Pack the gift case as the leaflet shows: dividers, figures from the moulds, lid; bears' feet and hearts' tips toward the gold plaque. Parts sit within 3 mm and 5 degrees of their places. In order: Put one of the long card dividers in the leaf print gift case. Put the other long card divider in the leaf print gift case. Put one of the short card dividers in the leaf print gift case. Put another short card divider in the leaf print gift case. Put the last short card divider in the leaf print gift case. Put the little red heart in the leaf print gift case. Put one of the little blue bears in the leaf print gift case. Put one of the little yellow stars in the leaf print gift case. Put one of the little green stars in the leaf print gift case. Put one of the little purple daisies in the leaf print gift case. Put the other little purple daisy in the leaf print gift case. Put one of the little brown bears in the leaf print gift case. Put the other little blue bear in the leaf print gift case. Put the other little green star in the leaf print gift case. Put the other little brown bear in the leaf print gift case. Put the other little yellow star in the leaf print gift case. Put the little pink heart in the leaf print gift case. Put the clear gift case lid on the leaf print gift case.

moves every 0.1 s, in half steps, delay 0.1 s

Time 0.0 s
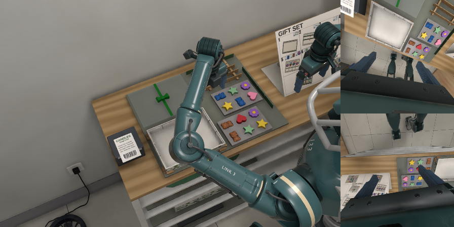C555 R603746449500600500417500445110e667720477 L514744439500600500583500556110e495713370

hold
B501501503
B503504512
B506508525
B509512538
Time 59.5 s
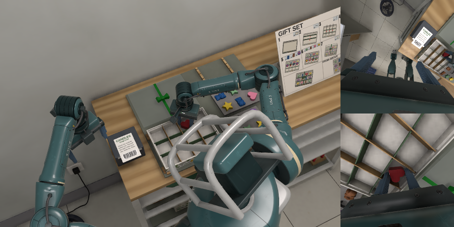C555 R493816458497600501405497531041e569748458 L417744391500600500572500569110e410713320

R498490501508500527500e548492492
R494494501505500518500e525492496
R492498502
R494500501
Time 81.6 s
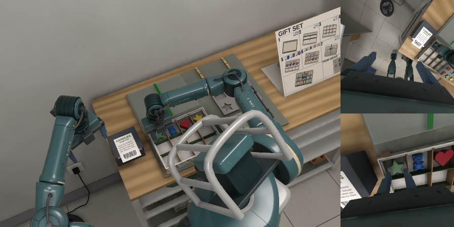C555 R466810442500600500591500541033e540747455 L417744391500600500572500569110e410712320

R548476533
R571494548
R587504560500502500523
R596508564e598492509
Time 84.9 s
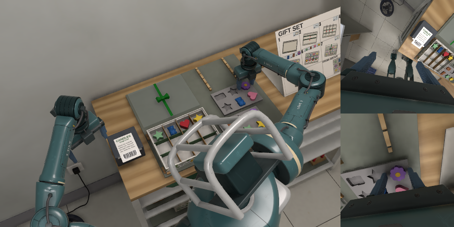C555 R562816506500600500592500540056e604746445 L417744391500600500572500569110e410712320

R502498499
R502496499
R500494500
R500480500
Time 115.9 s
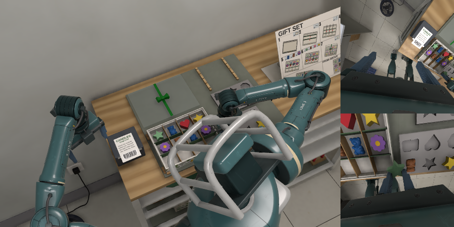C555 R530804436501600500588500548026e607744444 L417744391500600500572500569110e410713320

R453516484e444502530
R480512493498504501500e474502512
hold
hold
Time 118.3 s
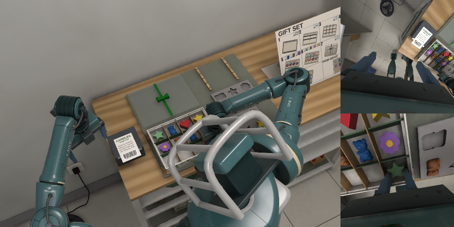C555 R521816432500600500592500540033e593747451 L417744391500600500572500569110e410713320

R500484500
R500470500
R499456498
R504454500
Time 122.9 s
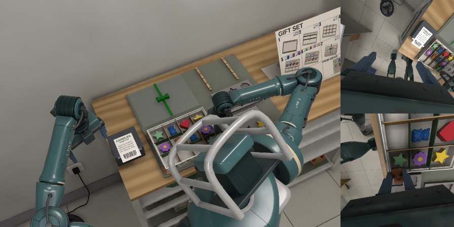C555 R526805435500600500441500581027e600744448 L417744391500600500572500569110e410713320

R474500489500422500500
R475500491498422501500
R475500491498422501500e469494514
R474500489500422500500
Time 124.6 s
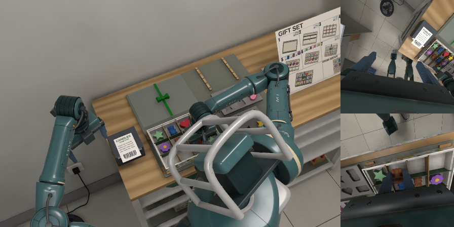C555 R507807427500600500408500460027e576745457 L417744391500600500572500569110e410713320

R500514500500498500500
R497528499500496500500
R499536498500496500500
R500534500e496506500
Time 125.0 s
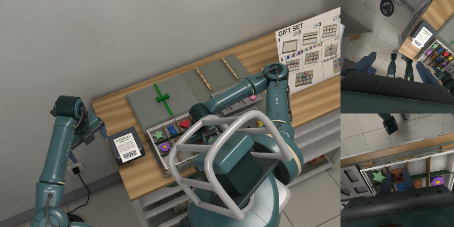C555 R507810427500600500409500458027e575746457 L417744391500600500572500569110e410713320

R503528501
R503516501
R502508499
hold
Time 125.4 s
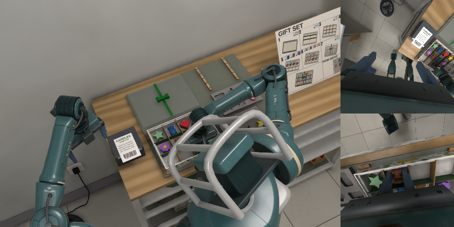C555 R507816427500600500409500458027e575747457 L417744391500600500572500569110e410713320

hold
hold
R500500500500500500514
R500500500500500500507
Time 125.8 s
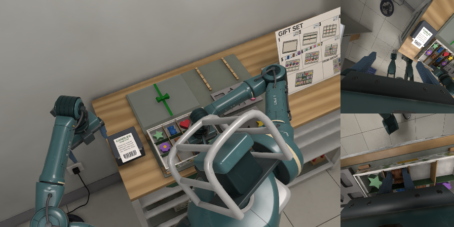C555 R507816427500600500409500458029e575748457 L417744391500600500572500569110e410713320

hold
hold
R500494500
R501484502
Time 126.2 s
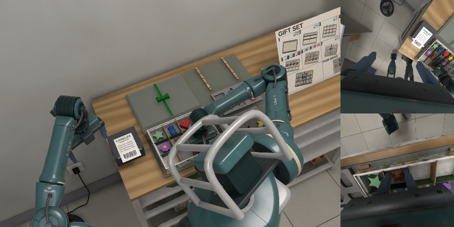C555 R507816427500600500409500458034e575748457 L417744391500600500572500569110e410713320

R501468502
R500454500
R508452502500502500500
R525462509500508500500
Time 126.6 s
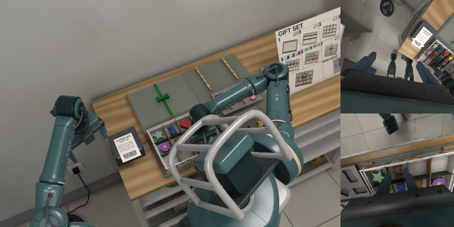C555 R507809427500600500409500458034e576745457 L417744391500600500572500569110e410713320

R554478521500516500500
R584494534500526500500
R603504540500532500506
R609506537500534500500
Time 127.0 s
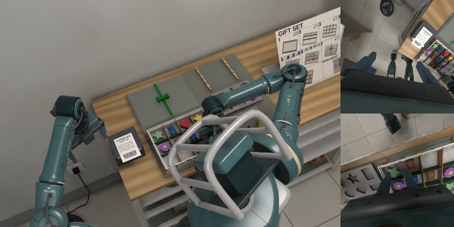C555 R521805432500600500404500471034e589743453 L417744391500600500572500569110e410713320

R605506534499534498500
R608508540499536498500
R607506542500534500500
R610502543502534499500e587498401
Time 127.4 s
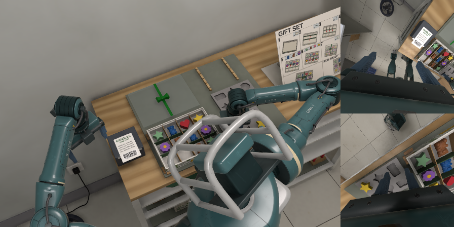C555 R543806440499600499400499496040e615743437 L417744391500600500572500569110e410713320

R610502540501534497500e572502402
R606506536499530498500e555502409
R590508531500522500500e540498426
R563510525e523498454
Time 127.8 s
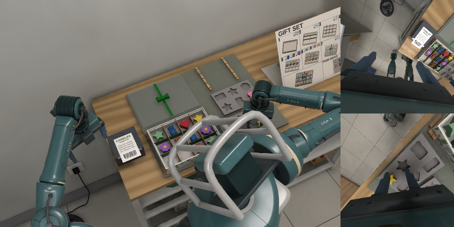C555 R565807448500600499402500518040e631743416 L417744391500600500572500569110e410713320

R536508517502504499500e509498479
R515504508e503500494
Re500502500
R500500500
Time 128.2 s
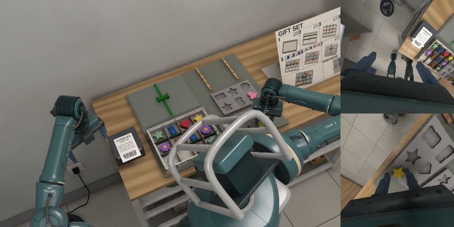C555 R572809451500600500402500521040e634743409 L417744391500600500572500569110e410713320

hold
hold
R498510501
R498520501
R498530501
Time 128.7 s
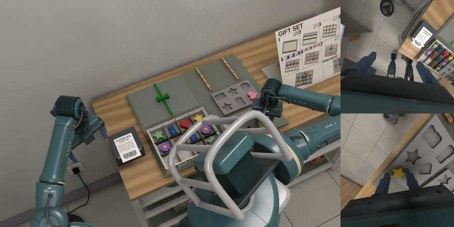C555 R572810451500600500402500521040e634743409 L417744391500600500572500569110e410713320

R500534500
R498524501
R500512500500500500478
hold
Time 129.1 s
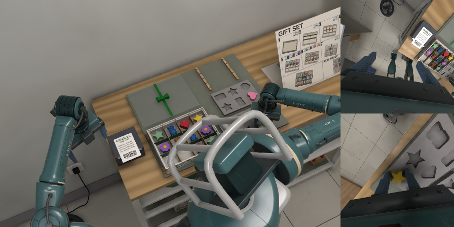C555 R572815451500600500402500521040e633742411 L417744391500600500572500569110e410713320

R502500499
R500498500
R500494500
R500482500
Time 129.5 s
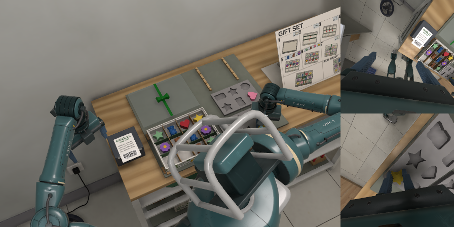C555 R572815451500600500402500521026e633742411 L417744391500600500572500569110e410713320

R497468499
R486454496500498500490
R470450491500494500500e494506514
R439464476499486498500e482510542
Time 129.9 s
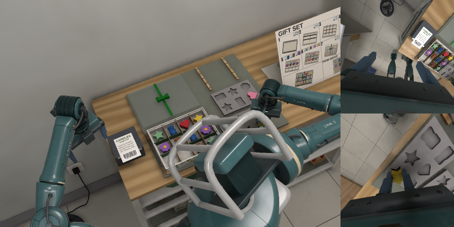C555 R570808450500600500402500520026e633742410 L417744391500600500572500569110e410713320

R415488464499482498500
R400498458500480500500
R395498457498478501500
R398498458498478501500
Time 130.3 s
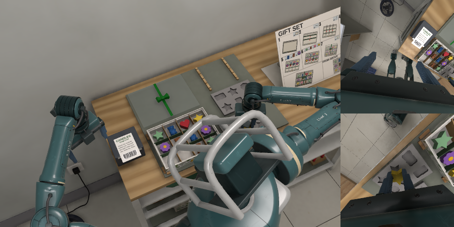C555 R552805443501600501400501507026e627743423 L417744391500600500572500569110e410713320

R400502458498478501500
R396504458501478502500
R393502458501478502500e382500584
R396500458498480501500e377496571
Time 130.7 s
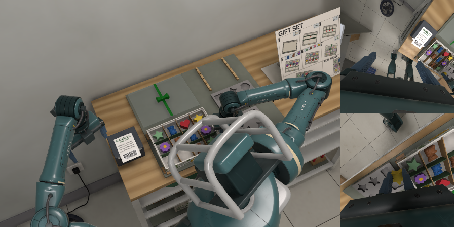C555 R531805434501600500400501491026e608744443 L417744391500600500572500569110e410713320

R398498458498478501500e372494558
R399500457500478500500
R398498458501478502500
R395498457499478503500
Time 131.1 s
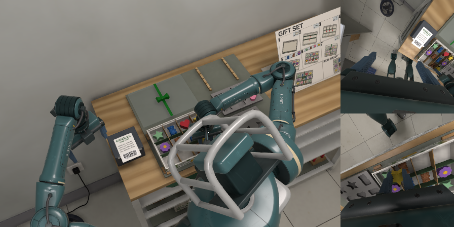C555 R509805426501600500403501476026e580743456 L417744391500600500572500569110e410713320

R392496456499480503500
R395500457500482500500
R402506462500484500500e389502487
R426512472e420498486
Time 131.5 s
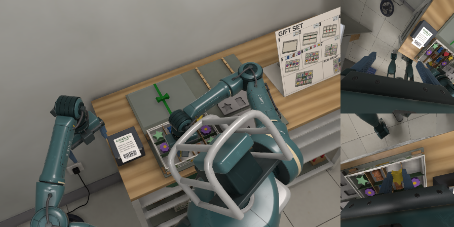C555 R487805417501600500407501463026e553744458 L417744391500600500572500569110e410713320

R455512484e453502489
R478508494
hold
hold
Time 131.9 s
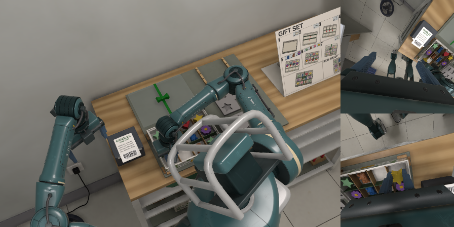C555 R478807413500600500408500460026e541745455 L417744391500600500572500569110e410713320

R502500499500498500500
hold
hold
hold
R502516504
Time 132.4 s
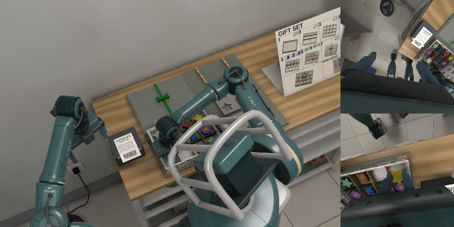C555 R479807413500600500409500460026e541745455 L417744391500600500572500569110e410713320

R503530505
R500538504
R499536503
R498528501
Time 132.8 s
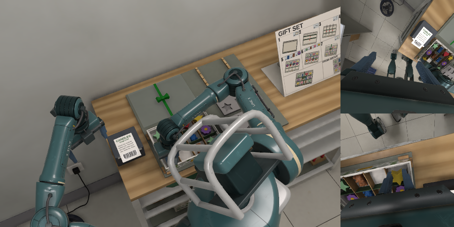C555 R479813414500600500409500460026e541747455 L417744391500600500572500569110e410713320

R500516500
R499506498
hold
hold
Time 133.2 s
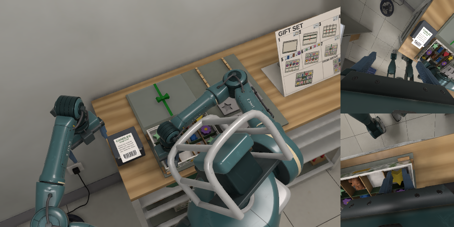C555 R479816414500600500409500460026e541749455 L417744391500600500572500569110e410713320

hold
R500502500500500500514
R500502500500500500507
hold
hold
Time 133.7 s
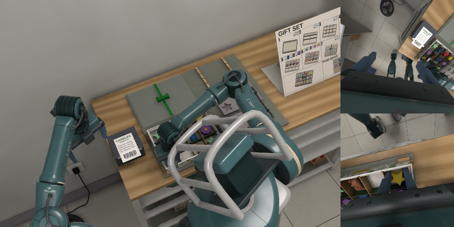C555 R479816414500600500409500460033e541750455 L417744391500600500572500569110e410713320

R500494500
R500482500
R500468500
R501456502
R507454508500502500500
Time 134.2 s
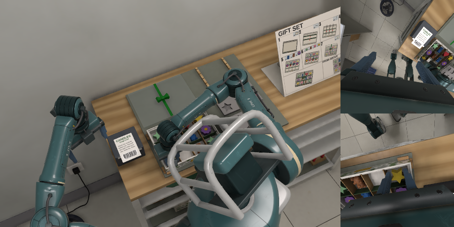C555 R479813414500600500409500460033e541748455 L417744391500600500572500569110e410713320

R521460518500506500500
R544476535500512500500
R567492557500520500500
R582500572500524500518
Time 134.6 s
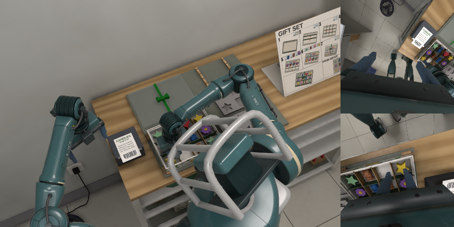C555 R483805418500600500407500464033e547744457 L417744391500600500572500569110e410713320

R585504577500526500500
R585502577500526500500
R585500577499524498500e612492485
R587500578499524498500
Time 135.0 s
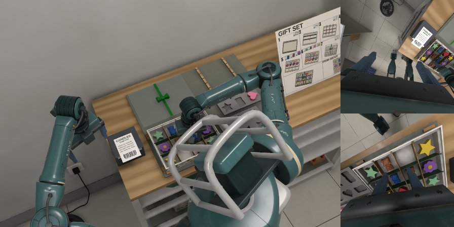C555 R501805433499600500402499481051e572744457 L417744391500600500572500569110e410713320

R587502578500526500500
R587504578502526499500
R588504582502526499500
R588504582501526497500
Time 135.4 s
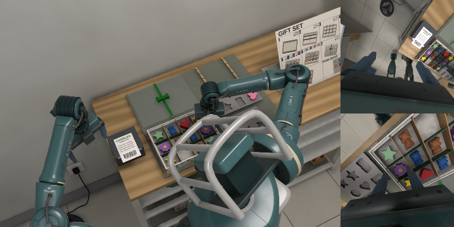C555 R519805449499600500400499499051e594744451 L417744391500600500572500569110e410713320

R584504580499524498500
R584504580500524500500
R584506580502526499500
R586506579502526499500
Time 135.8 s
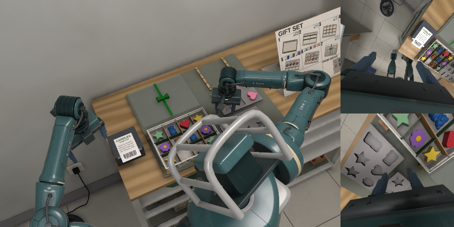C555 R537806466500600499401500517051e608744443 L417744391500600500572500569110e410713320

R586506576500526500500
R586506572500524500500
R585508570502522499500
R573510560502516499500
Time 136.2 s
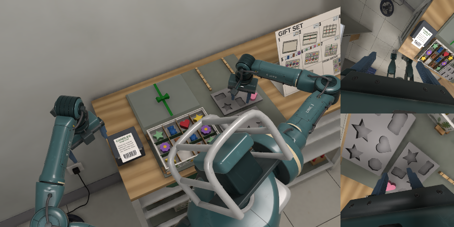C555 R555807482499600499406500535051e615743437 L417744391500600500572500569110e410713320

R554512546
R530508527
R510504510
hold
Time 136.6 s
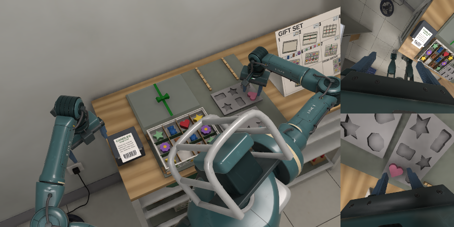C555 R567809492500600500409500542051e616743436 L417744391500600500572500569110e410713320

hold
hold
hold
R500508500500502500500
R500516500
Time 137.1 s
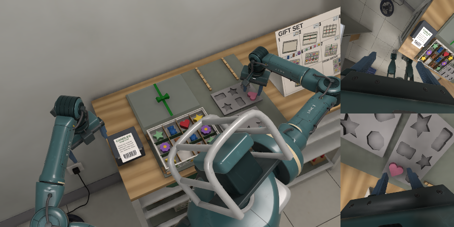C555 R567810492500600500409500542051e616743436 L417744391500600500572500569110e410713320

R502528499
R501532497
R502524499
R499510503500500500478
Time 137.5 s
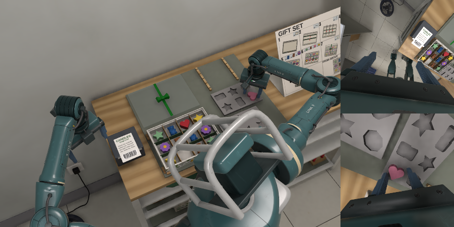C555 R567815492500600500409500542051e615743436 L417744391500600500572500569110e410713320

R500502500
R502498499
hold
R500494500
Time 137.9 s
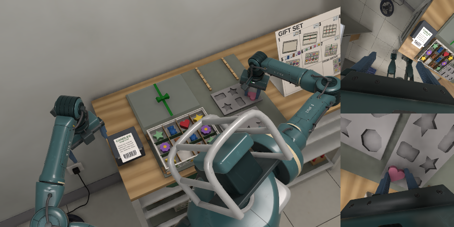C555 R567816492500600500409500542037e615744437 L417744391500600500572500569110e410713320

R498480501
R497464499
R490448490500506500500
R477442478500516500500
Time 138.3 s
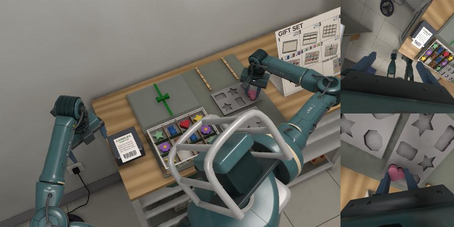C555 R567812492500600500409500542037e616743436 L417744391500600500572500569110e410713320

R455458458500530500500
R435482439500542500500
R424502427499550498500
R417508422498552501500
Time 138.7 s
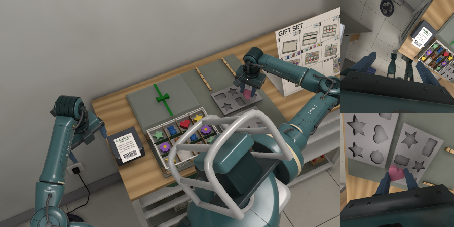C555 R559803484500600501420500559037e616743436 L417744391500600500572500569110e410713320

R413506419498554501500
R415502419498554501500
R413502419500554500500e455498535 Le500502500
R412504420500556500500
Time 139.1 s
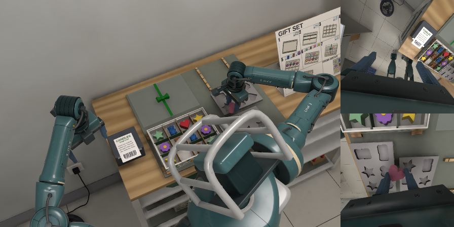C555 R541804467500600500447500585037e611744441 L417744391500600500572500569110e410713320

R413500422500556500500
R413502419498554501500
R414502424499554503500
R414504426499554503500
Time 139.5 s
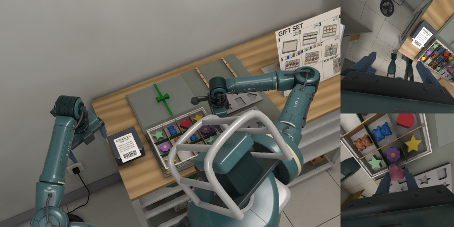C555 R523805450501600500484500599037e597743450 L417744391500600500572500569110e410713320

R414502424500554500500e396500535
R414502426500554500500e390496528
R414506426500548500500
R421512429498540501500
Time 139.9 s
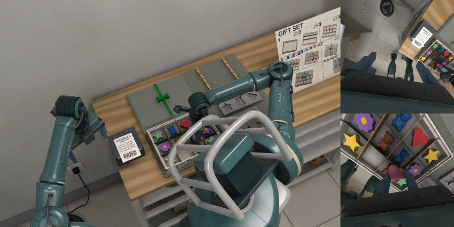C555 R504805435500600500523499597037e575744457 L417744391500600500572500569110e410713320

R441512445498524501500
R463510465501512502500
R485504485
R497502495
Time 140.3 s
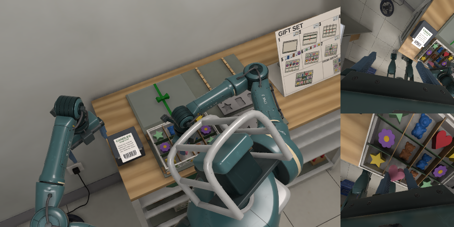C555 R492808423500600500541500591037e557746458 L417744391500600500572500569110e410713320

hold
hold
hold
R504508503500494500500
R506516503500488500500
